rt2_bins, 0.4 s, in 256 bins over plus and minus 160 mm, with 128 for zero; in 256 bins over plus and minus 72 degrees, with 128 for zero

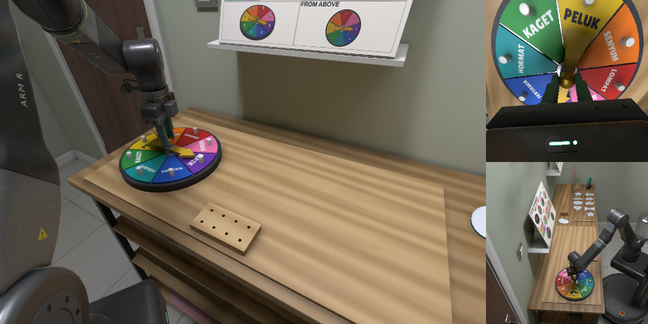R 275 492 79, 0 0 -100, 58 82 0, 27. Base. Camera 241 -153 444, 30 73 -61, 91 -41 -5

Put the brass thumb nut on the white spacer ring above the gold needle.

0 128 127 128 128 128 48 255 128 128 128
